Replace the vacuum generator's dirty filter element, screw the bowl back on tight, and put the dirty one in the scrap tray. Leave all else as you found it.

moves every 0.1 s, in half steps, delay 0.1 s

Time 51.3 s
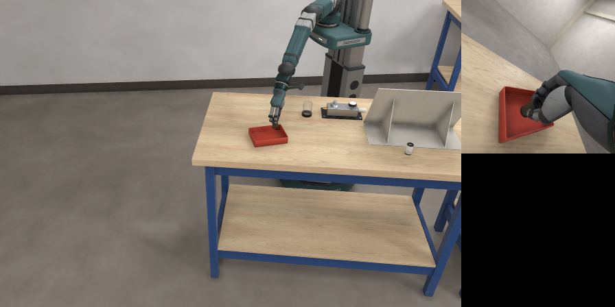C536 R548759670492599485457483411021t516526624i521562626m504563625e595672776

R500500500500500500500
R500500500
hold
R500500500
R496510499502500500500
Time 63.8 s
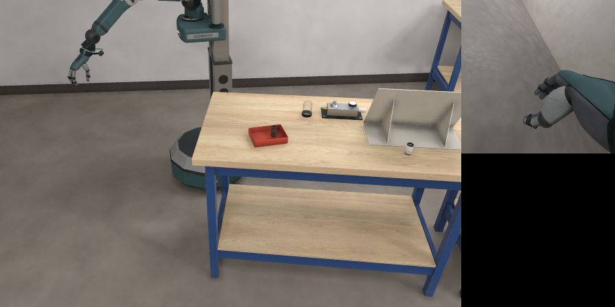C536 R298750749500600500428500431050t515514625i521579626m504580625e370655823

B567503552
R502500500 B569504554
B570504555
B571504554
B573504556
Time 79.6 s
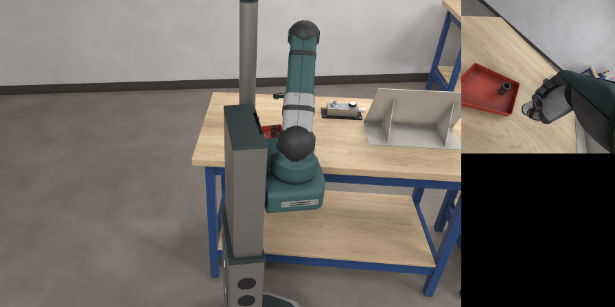C536 R556744657500600500509500600020t514528624i521563625m504563625e552624571

R374488522500476500500
R388488520500480500500
R417490513500486502500
R447494509500492502500
R472498502500496500500
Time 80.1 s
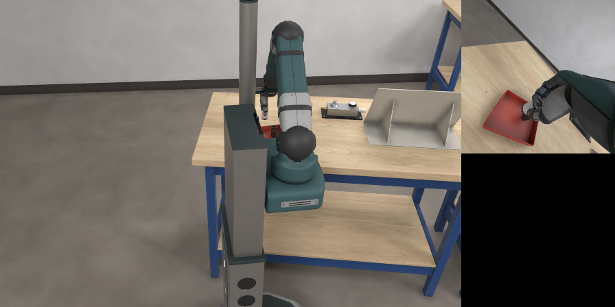C536 R531741661500600500493500600020t514528624i521563625m504563625e541625572

Rt503515496i500490497
hold
hold
hold
R500500500500500500500
B497500498
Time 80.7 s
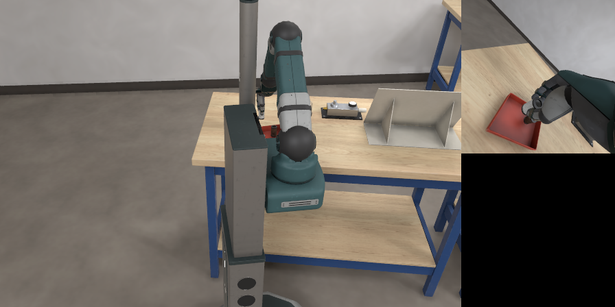C536 R530741661500600500492500600020t515528624i522563625m504563625e541625572

B493500495
B490500492
B487500491
B483500488
R500498500 B480500486
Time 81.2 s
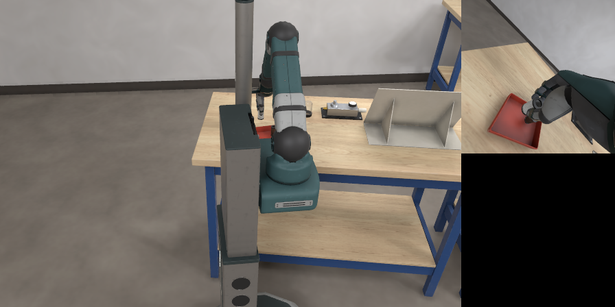C536 R529741661500600500495500600020t515528624i522563625m504563625e537625571

B477500483
B473500481
B470501479
R500500500 B467501476
B464501475
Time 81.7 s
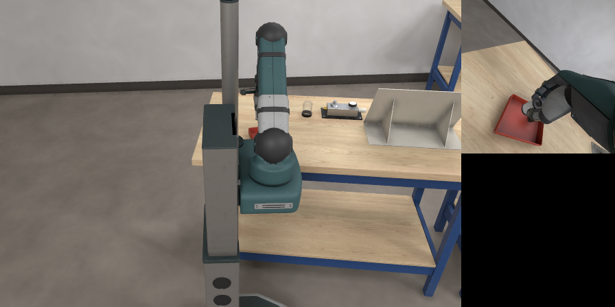C536 R526741659500600500503500600020t515528624i522563625m504563625e527625569

B461501473
B458501470
B456501469
B453501466
B450502464
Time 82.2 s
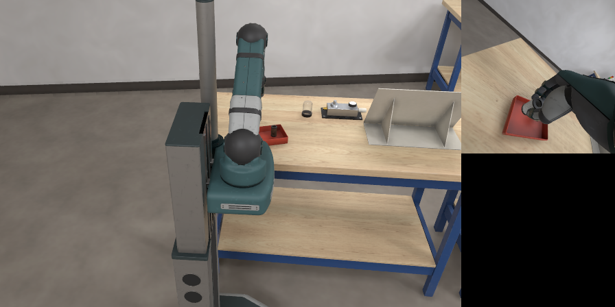C536 R520741657500600500514500599020t515528624i522563625m504563625e511625567

B448502462
B446502462
R502500500 B443502459
B440503457
B438503456
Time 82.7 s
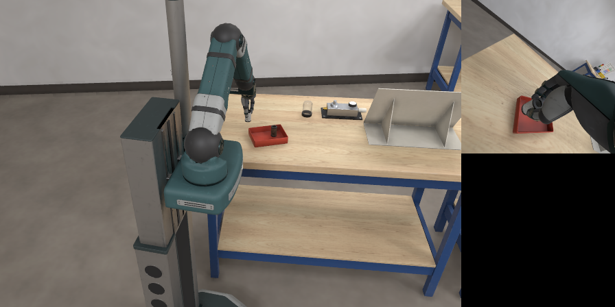C536 R513741655500600500529500596020t515528624i522563625m504563625e490625568

B436503456
B435503455
B433503453
B432503452
B431503450
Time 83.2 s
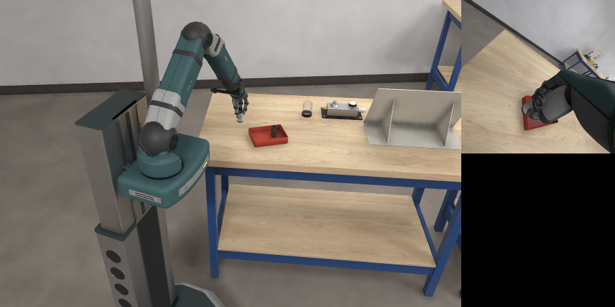C536 R504741655500600500546500589020t515528624i522563625m504563625e466625573

B428504449
B427504448
B427504449
B426504448
R502500498 B424504447
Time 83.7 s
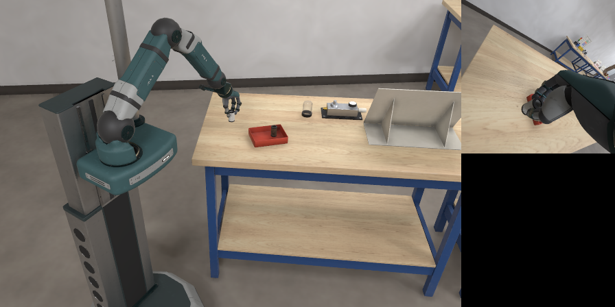C536 R495741656500600500563500578020t515528624i522563625m504563625e441625584

B424504447
B424504447
B424504446
B424504446
B424505446
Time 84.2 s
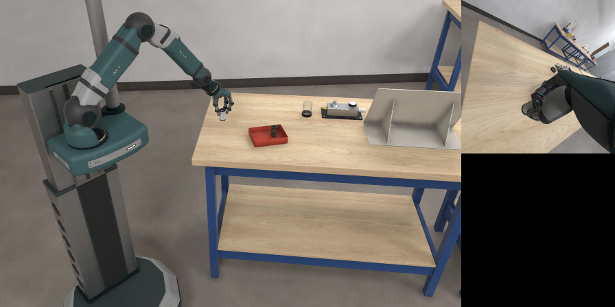C536 R485741660500600500578500563020t515528624i522563625m504563625e417625600

B424505446
B424504448
B425504449
B426504448
B427504449
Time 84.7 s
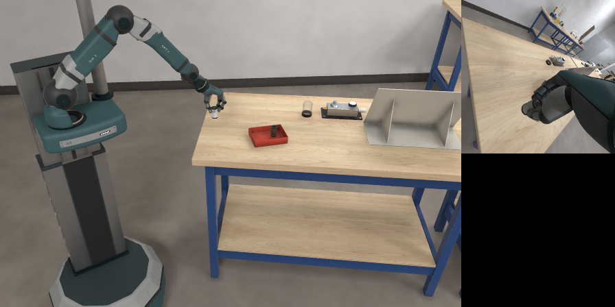C536 R476741665500600500589500545020t515528624i522563625m504563625e397625621

B428504451
B428504451
B429504452
R500500500 B431503454
B433503456
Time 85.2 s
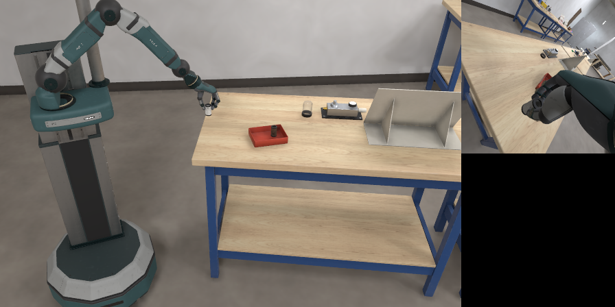C536 R469741671500600500596500527020t515528624i522563625m504563625e383625643

B434503455
B437503457
B438502459
B440502460
B442502460
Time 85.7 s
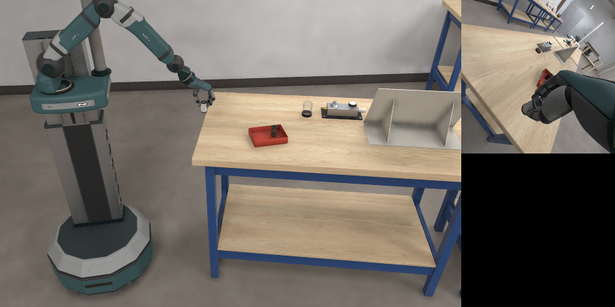C536 R464741678500600500599500510020t515528624i522563625m504563625e375625666

R500500500 B445502462
B446502464
B449502466
B451501468
B454501470
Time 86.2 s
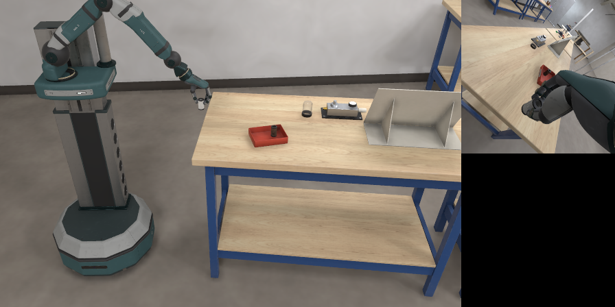C536 R461741685500600500600500496020t515528624i522563625m504563625e371625686

B457501470
B461501472
B463501474
R500500500 B466501477
B469501479
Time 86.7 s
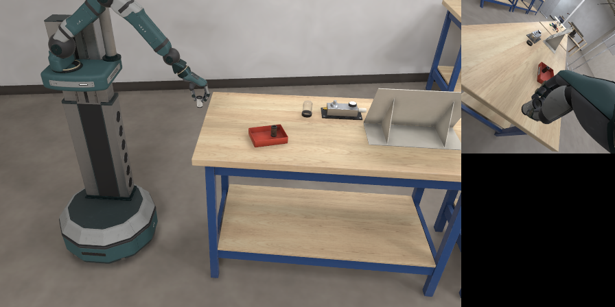C536 R459741690500600500599500485020t515528624i522563625m504563625e370625700

B472500482
R500500500 B475500484
B479500485
B482500487
B485500489
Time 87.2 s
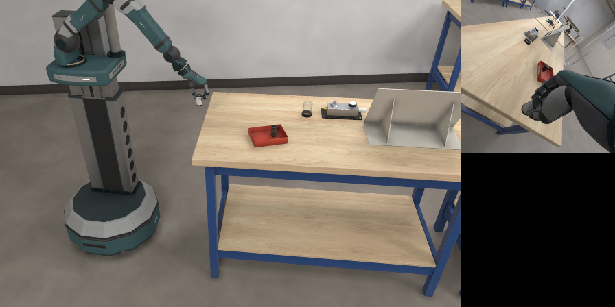C536 R459741694500600500598500479020t515528624i522563625m504563625e370626710

B488500490
Rt504515497i499489497m501496499 B492500492
B496500495
B498500497
B497500496
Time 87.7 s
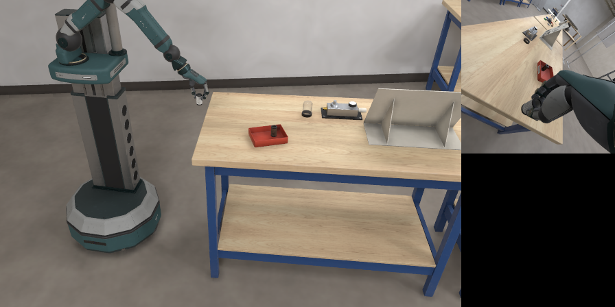C536 R459741695500600500597500477020t517528625i522563626m504563625e370626712

B493500493
Rt501514496 B488500490
B484500487
B479500484
B475500481
